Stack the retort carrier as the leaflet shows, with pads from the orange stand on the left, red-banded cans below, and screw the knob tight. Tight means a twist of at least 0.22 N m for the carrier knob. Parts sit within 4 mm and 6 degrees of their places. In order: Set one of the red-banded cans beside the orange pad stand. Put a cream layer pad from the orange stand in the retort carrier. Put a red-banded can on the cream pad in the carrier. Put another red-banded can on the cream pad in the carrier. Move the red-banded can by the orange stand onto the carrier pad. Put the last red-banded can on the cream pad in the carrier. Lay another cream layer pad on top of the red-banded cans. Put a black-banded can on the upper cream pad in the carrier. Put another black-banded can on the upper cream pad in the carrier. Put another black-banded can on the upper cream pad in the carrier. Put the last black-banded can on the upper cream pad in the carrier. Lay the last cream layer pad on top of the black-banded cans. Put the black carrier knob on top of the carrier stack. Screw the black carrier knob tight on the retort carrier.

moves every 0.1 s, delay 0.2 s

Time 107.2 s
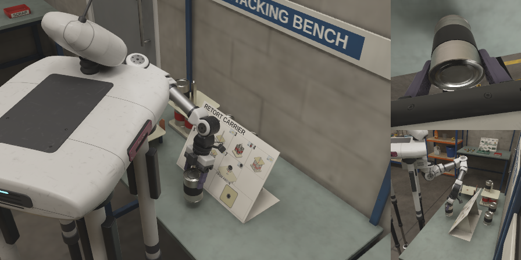C537 R497776547477595481563500423072e445697614

R492461537501487499500
R489465542501486499500
R486470544501485499500
R485474546501484499500
R485476547501484499500
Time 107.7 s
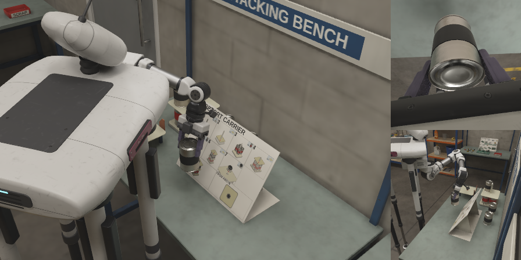C537 R494756563484596478578499437072e421687610

R486477548501483499500
R487480549501482499500
R488483550500482500500e479501491
R491485552500482500500
R495488554500481500500
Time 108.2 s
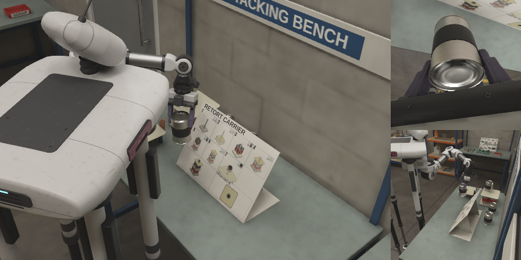C537 R486744589493597476593498464072e400683602

R500492555500481500500
R506495555499481500500
R511499555499481500500
R514502554499482500500
R517506553499483500500
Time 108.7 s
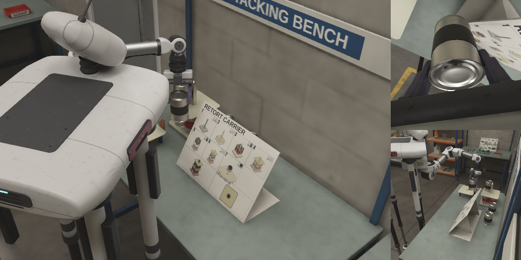C537 R484739618502596473600498499072e399684602

R519509552498483501500
R520514548498485501500
R519518542499487501500
R514522530500491500500
R509523520500496500500
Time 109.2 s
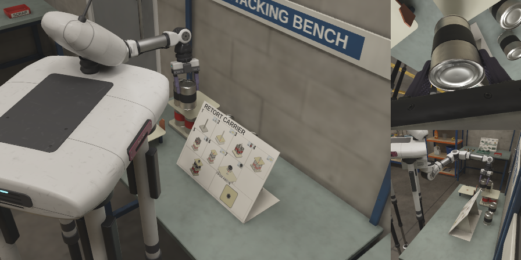C537 R492743646510595471595499530072e414689610

R505523512
R504520507
R502511503
hold
hold
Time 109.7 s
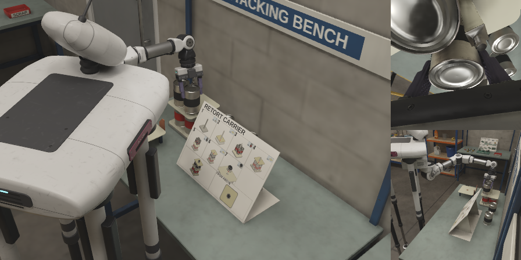C537 R497755657512595471592500538072e422697614

hold
R500499500
R500500501
R500501503
R500502503
R500502502
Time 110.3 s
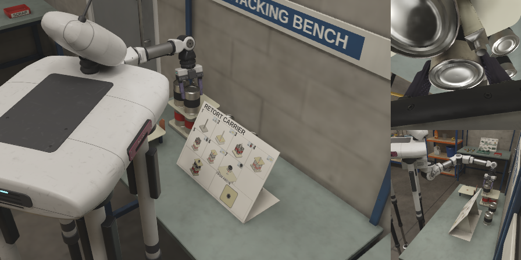C537 R497756657512595472592500538072e423698614

R500502501500499500524
R500501500
R500501500500500500500
hold
hold
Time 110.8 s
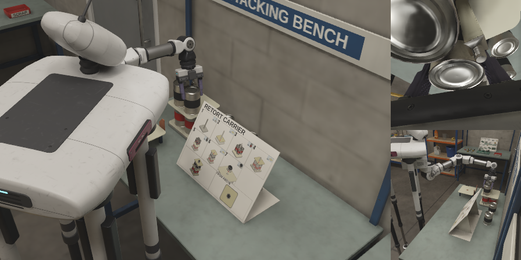C537 R497757658512595472592500539072e423699614

hold
hold
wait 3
R498487504
R496473508
R498465508501502499500
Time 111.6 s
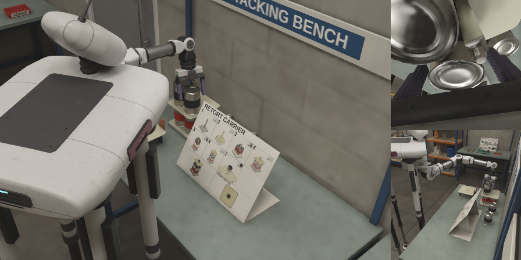C537 R497757658512595472592500538096e424699614

R501465505501506499500
R507466501503515496500
R513470497505524493500
R518474493506528492500
R522480490507529492500
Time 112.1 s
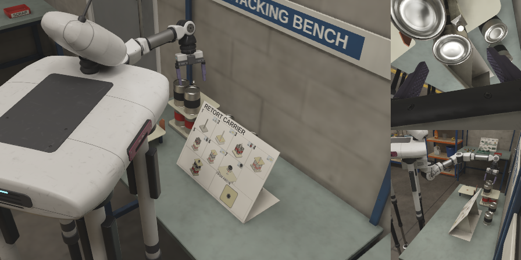C537 R498739661512596473597494523096e428692613

R525488488507530492500
R526496488507530493500
R527504489507530493500
R526509489507530493500
R525514490507530494500
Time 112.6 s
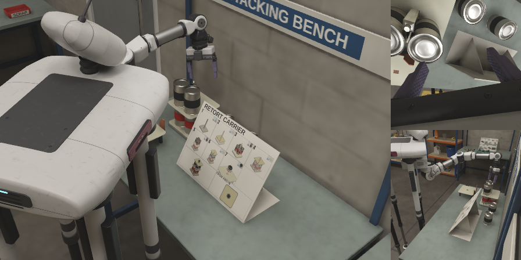C537 R510732655512597479593481467096e433690613

R524517491508529494500
R523520492508530494500
R521523494508530495500
R519527495508530495500
R517531496509530496500
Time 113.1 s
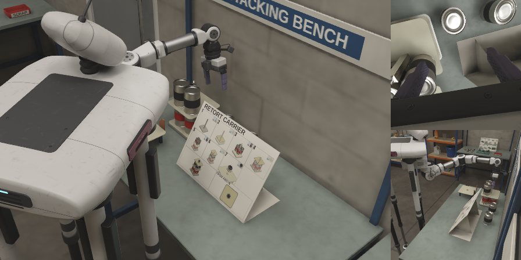C537 R523741650513598485557481420096e438695614

R513536498509530496500
R511540500509529497500
R507543502509527498500
R505543502508523498500
R503536501505514499500
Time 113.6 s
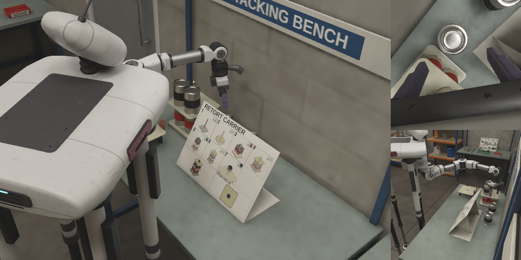C537 R531760649514599494505494400096e441704615

R503524500
R502512500
hold
hold
hold
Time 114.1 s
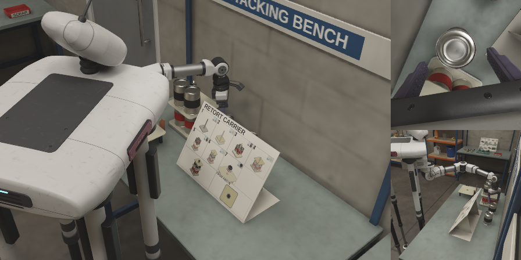C537 R533774650514599498487500401096e442712616

hold
R502511500
R504522499
R505529499
R505529499
R504524499
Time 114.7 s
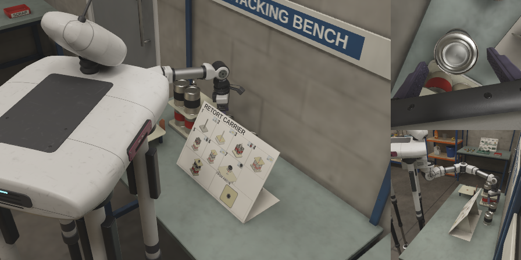C537 R534780650514599498487500401096e442714616

R502519500
R501510500
hold
R500500500
R500500500500501500460
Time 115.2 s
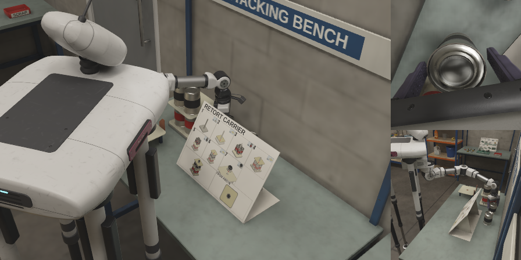C537 R535789649514599498487500401096e445720616

R500500500500501500460
R500500500500500500460
hold
hold
R500500500500500500460
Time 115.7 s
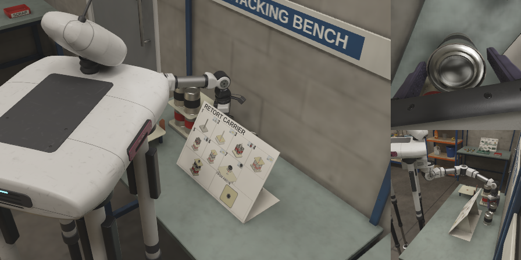C537 R535789650514599498487500401091e445720616

R500500500500500500460
R500500500500500500490
R500500500500500500490
R500500500500500500490
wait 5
R500487500
R499473500499500499500
R497459500496498497500
R493452500492496495500
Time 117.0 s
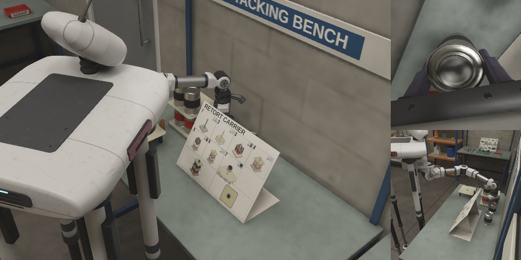C537 R535788649514599498487499401073e445719616

R489448504486493491500
R487448509483491488500
R486450517485489486500
R486452523489488486500
R485455529493487488500
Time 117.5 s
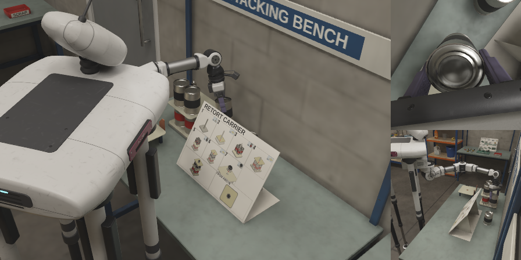C537 R531764651527594481495482402073e437713616

R483460534498487491500
R480466538502486495500
R477472541504484500500
R473481542505483505500
R471491542506482510500
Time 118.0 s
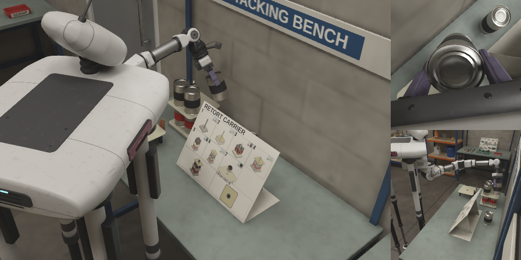C537 R522742668549585482514472405073e430709616

R471502537505482516500
R473511530504483519500
R476517520503485520500
R480521511502487518500
R486525501501492512500
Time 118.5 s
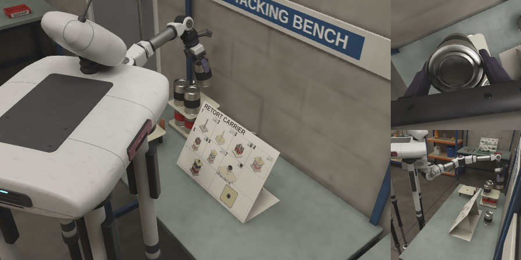C537 R509738686535594502545485412073e435699615

R492528495500496506500
R496525492
R498519492500500501500
R499509495
hold
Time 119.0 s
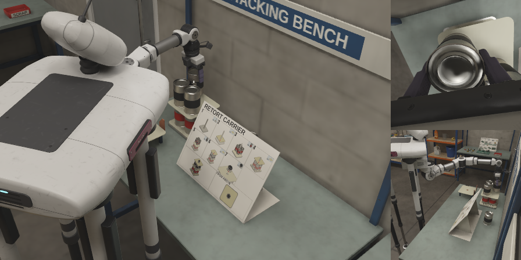C537 R501753689512599508561499421073e436702615

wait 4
R500498499
hold
hold
R500501498
R500503497
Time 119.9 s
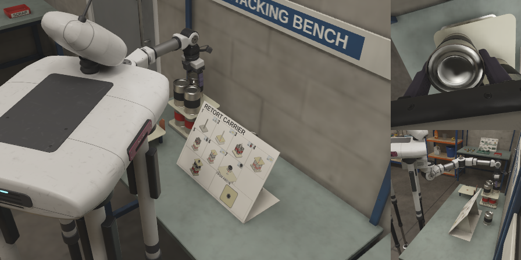C537 R500756688512599508561499421073e434703615

R500503497
R500503499500500500523
R500502500
hold
hold
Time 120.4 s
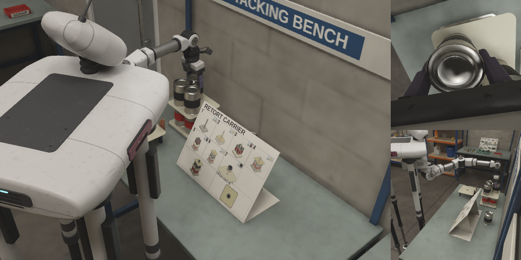C537 R500757687512599508561499421073e433703616

hold
hold
hold
hold
R499486498
R497471497
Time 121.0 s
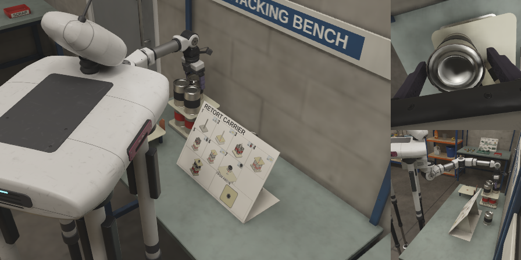C537 R501757687512599508561499421096e433703616

R498462494500501500500
R502461490501503501500
R510464480501508502500
R517468471501512502500
R524474464501515502500
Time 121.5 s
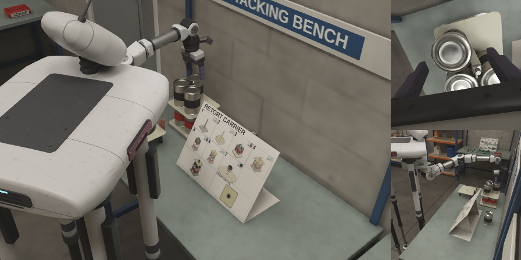C537 R501741683511599509558501418096e432696614

R529481459501516502500
R534491456500517503500
R535500456500517504500
R535508457500516504500
R534513458500515504500
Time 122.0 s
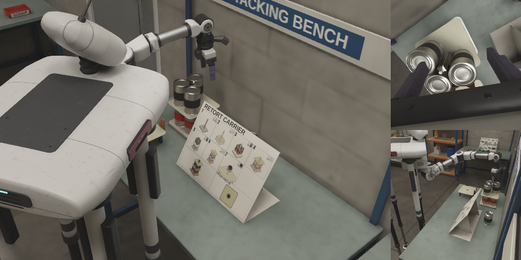C537 R514731664509599508535504406096e433688612

R534518460500514505500
R534522462499513505500
R534526463498512505500
R533528465498510505500
R533530467499509506500
